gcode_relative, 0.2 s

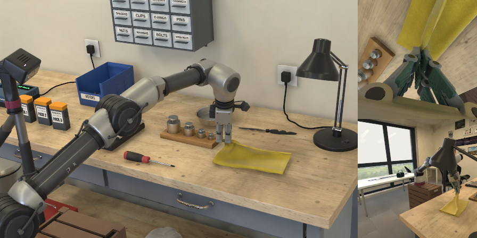R 507 682 994, -16 19 -97, 38 -90 -24, 3. Camera 1409 -929 1942, -51 75 -43, 85 53 -7

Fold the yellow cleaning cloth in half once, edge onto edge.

G91 G1 X-9.9 Y12.0 Z-3.0 A1.3 B2.3 C-6.9 S0.0
